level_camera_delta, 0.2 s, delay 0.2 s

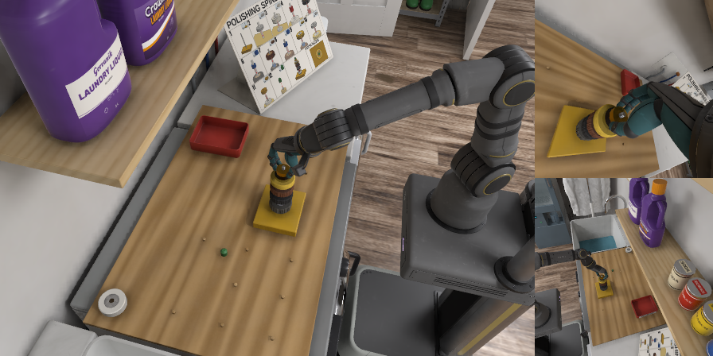R 55 719 634, 1 100 -1, -69 1 72, 25, tips 13 20 104, 20 58 106, 5 58 105. Base. Camera 902, 2 76 64, 100 -3 0

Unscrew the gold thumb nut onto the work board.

R501499500500408501485t500516496i499492498m499495499
